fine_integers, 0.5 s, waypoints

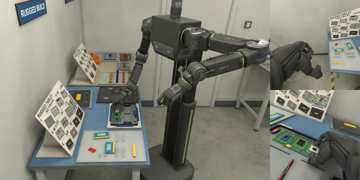R 357 -164 15, 23 39 -89, 87 -50 0, 17, tips 15 18 91, 15 57 92, 6 38 55, -9 35 48, -18 35 44. L 399 375 367, 0 -31 -95, -100 0 0, 30, tips 13 -10 91, 13 -69 92, 5 -37 62, -8 -33 56, -18 -32 49. Base. Camera 993 1017 875, -49 -74 -46, -84 54 3
35685,-16362,1507,-24647,-14218,-5905,1682,1467,1806,9103,1517,5741,9208,551,3756,5450,-885,3527,4817,-1819,3461,4351,39870,37484,36726,20518,-20525,3276,2973,1311,-1037,9059,1321,-6881,9174,545,-3660,6215,-810,-3344,5563,-1815,-3225,4948,0,0,0

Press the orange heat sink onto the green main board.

33554,-19385,4880,-24466,-14518,-6004,2762,1291,1167,9009,1310,6760,9135,551,3681,6193,-885,3427,5167,-1737,3256,4860,39948,37464,36707,20527,-20535,3270,2994,1384,-1034,9090,1323,-6878,9179,546,-3685,6184,-813,-3337,5564,-1799,-3228,4879,11,-10,-5
